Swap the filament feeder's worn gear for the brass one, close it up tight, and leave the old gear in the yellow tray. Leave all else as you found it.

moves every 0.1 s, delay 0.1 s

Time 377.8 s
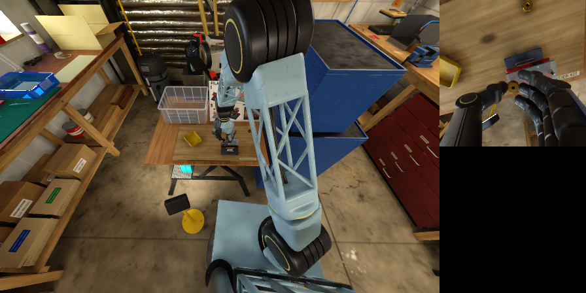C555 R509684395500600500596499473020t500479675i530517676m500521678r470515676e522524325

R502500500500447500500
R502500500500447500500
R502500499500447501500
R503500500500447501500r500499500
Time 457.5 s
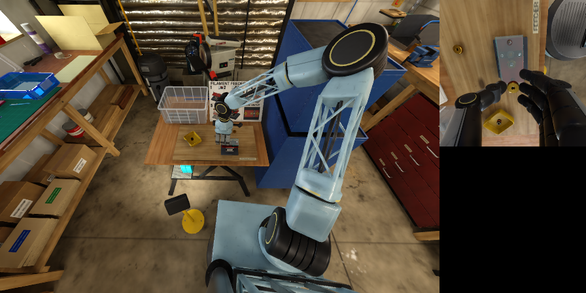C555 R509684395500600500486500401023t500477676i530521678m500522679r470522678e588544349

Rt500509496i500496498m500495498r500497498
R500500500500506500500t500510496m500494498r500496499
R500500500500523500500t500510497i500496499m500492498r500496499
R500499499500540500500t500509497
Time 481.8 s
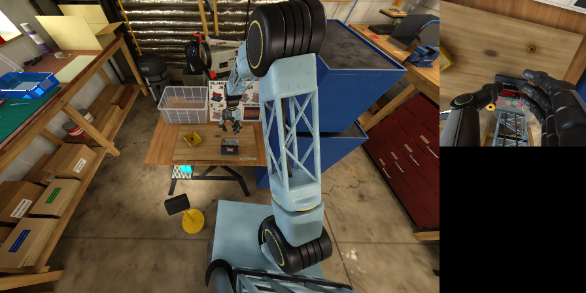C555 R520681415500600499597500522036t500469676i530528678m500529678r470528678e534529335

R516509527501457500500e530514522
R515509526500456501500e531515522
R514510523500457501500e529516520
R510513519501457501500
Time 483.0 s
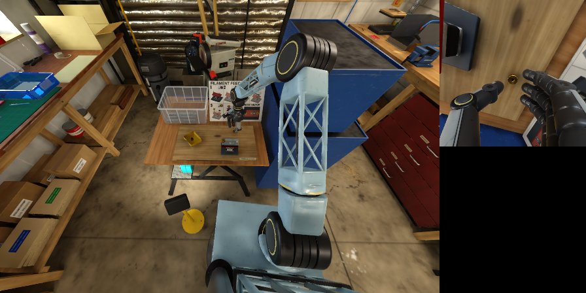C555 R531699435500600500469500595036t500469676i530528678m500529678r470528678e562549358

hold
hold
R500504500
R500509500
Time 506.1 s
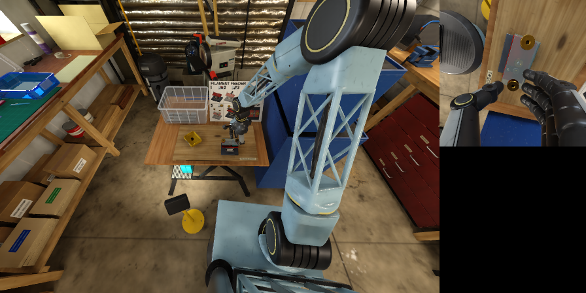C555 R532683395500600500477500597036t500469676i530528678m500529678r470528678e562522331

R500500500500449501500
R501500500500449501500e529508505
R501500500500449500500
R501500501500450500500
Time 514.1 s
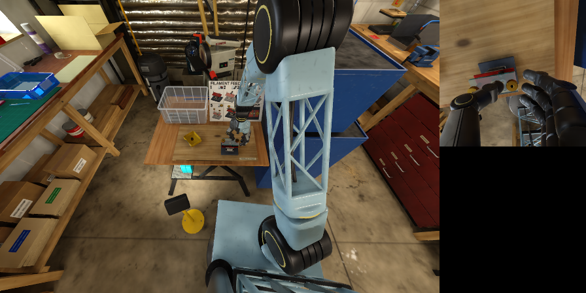C555 R532683395500600500599500484036t500469676i530528678m500529678r470528678e535521326

R501500500500448501500
R500500500499449501500
R500499500500449500500
R500500500500448500500
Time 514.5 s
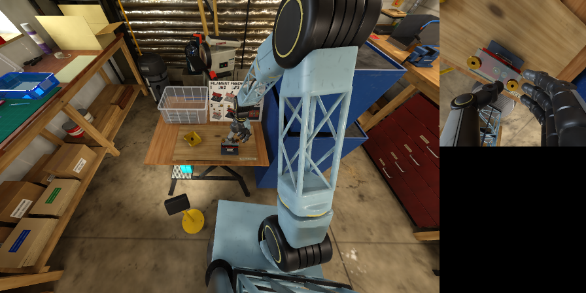C555 R532683395500600500582500557036t500469676i530528678m500529678r470528678e546521328

R500500499500448501500
R500500500499449501500
R500500500500449500500
R499499500500448500500
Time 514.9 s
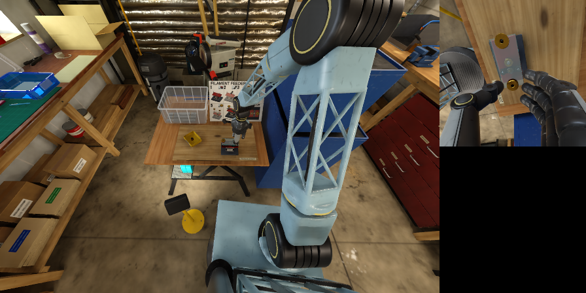C555 R532683395500600500518500598036t500469676i530528678m500529678r470528678e555521330

R500499499500448500500e527505505
R501500500500449500500
R501501500499449501500
R500500500499449501500
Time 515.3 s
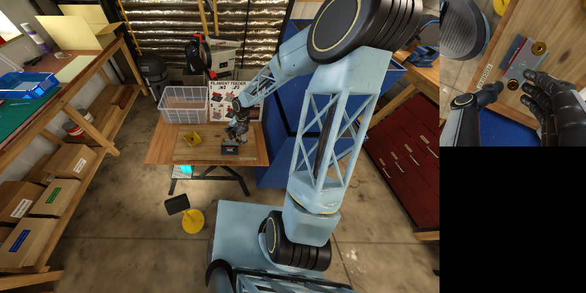C555 R532683395501600500444500583036t500469676i530528678m500529678r470528678e565523331

R501500500500449500500
R500500500500449500500
R499500500500450500500
R501500500500451500500
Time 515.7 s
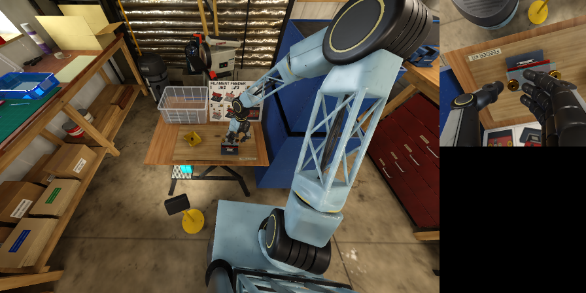C555 R532683395500600500402500520036t500469676i530528678m500529678r470528678e576526334

R501500499500451500500
R500501500500451501500
R500502501500451501500e529516508
R500502501500451500500
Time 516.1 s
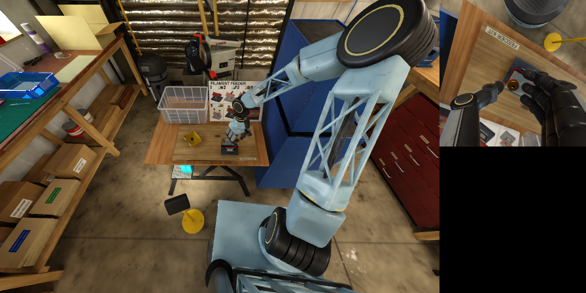C555 R532683395500600500414500449036t500469676i530528678m500529678r470528678e586530336

R500502500500451500500
R499501500500460500500t500503500i500497500m500496500r500497500
R500501500500479500500t500505500i500495500m500495500r500495500
Rt500505500m500495500r500495500
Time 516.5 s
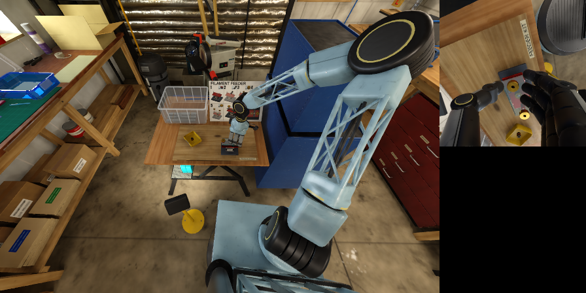C555 R532684395500600500467500406035t500470676i530528678m500528678r470528678e596537339

Rt500505500i500495500m500495500r500495500
Rt500505500i500495500m500495500r500495500
Rt500501500i500500501m500499500r500499500
Rt500503499i500500499m500498499r500500499
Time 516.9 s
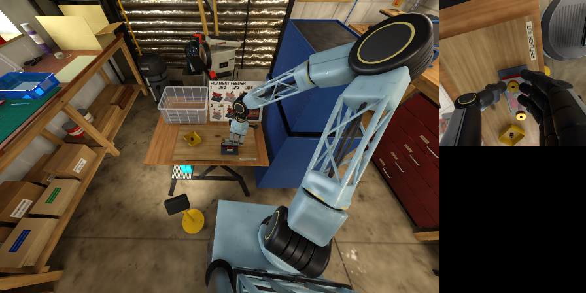C555 R532684395500600500472500404025t500475676i530523678m500523678r470522678e597537339

Rt500506498i500499499m500497499r500498499
R500500500500509500500t500504498r500499499
R500500500500528500500t500504499i500498500m500496499r500498500
R499500499500542500500t500504499i500498500m500495499r500498500e480488496
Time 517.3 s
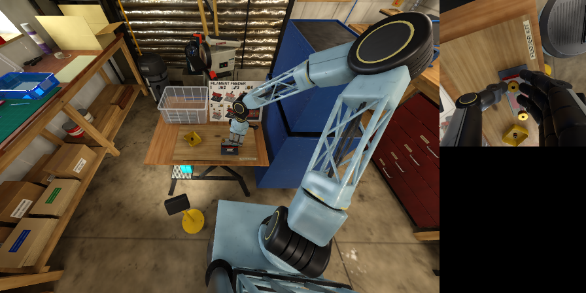C555 R532684395500600500461500408021t500478675i530521677m500523678r470520677e596537339

R500500500500548500500t500505499i500498500
R500500500500549500500t500507497i500498499m500494498r500498499
R500499499500549500500t500508497i500498499m500493498r500498499
R500499500500549500500t500508497i500497499m500492497r500497499
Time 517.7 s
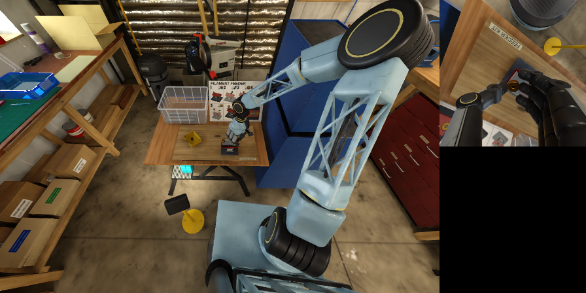C555 R532684395500600500411500455020t500479675i530518677m500522678r470518677e587531337

R500499500500550500500
R500499500500550500500t500509498r500498500
R499499500500550500500t500508497m500491497
R499500500500550500500t500509497i500499500r500499500e478494496
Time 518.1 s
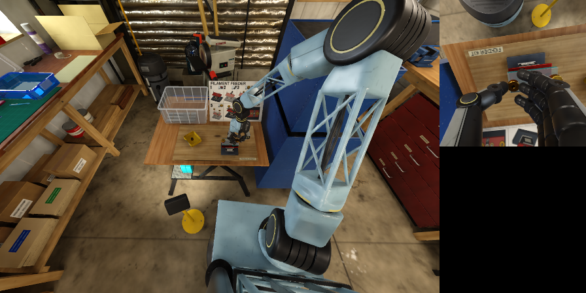C555 R532684395500600500404500528019t500480675i530516676m500522678r470515676e575526334

R499500500500551500500r500499500
R500500500500552500500t500508497m500491498
R500500501500552500500t500507498
R500500501500552500500
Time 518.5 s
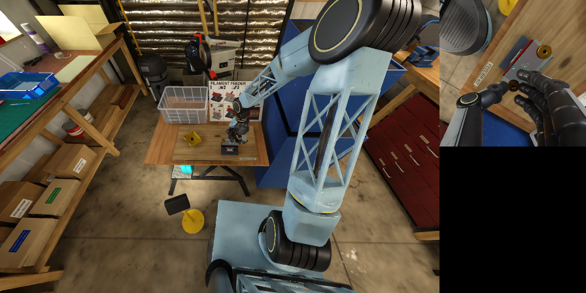C555 R532684395500600500451500587019t500480675i530515676m500522678r470514676e566523332

R500500501500552500500t500506498i500501500m500492497r500501500
R500501501500552499500t500505498i500501501m500494498r500502501
R501501501500551499500i500502501
R501500501500551500500t500505499
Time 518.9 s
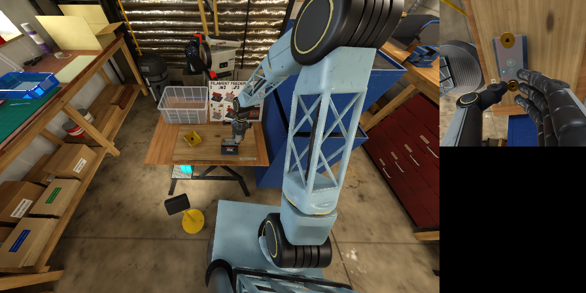C555 R532684395500600500526500597019t500479675i530516677m500521678r470515677e555522330

R501500500500552500500
R501501500500552499500t500506498e480500497
R500501500500552499500t500506498
R501501500500552500500t500505498m500495498r500501500
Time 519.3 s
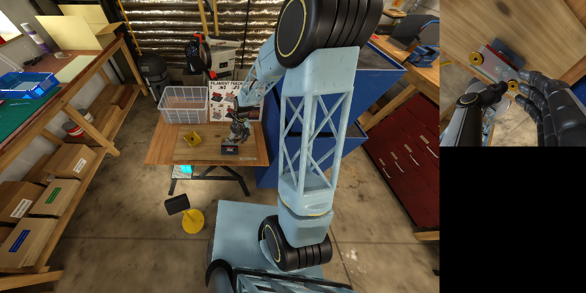C555 R532684395500600499586500550019t500478676i530517677m500521678r470516677e546521328

R501501500500552499500m500496499
R501501500500551499500
R501501500500551499500t500506498m500495499
R501500500500552499500t500507498i500499500r500499500
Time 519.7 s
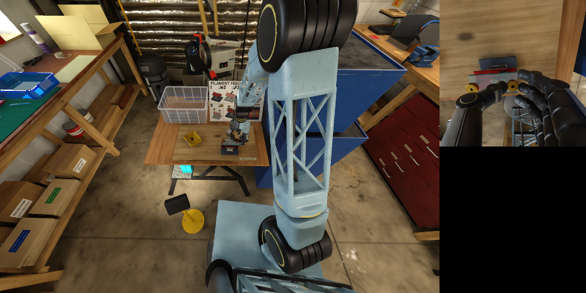C555 R532684395500600500597500476020t500478676i530517677m500521678r470517677e537521327

R501501500500552499500t500508497m500494498
R501501500500552500500
R501501500500552500500t500507498
R501501499500540499500t500506499
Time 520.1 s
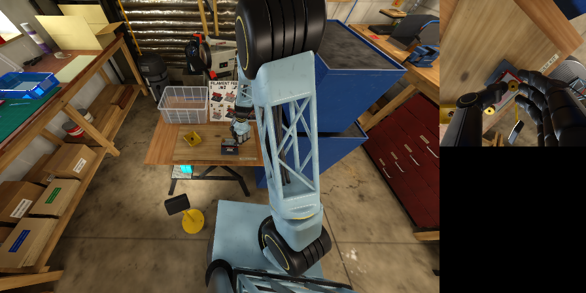C555 R531684395499600500551500414019t500479675i530516677m500521678r470516677e526523325

R501500499500519499500
Rt500505499i500501500
Rt500504498m500495498r500501500
Rt500503499
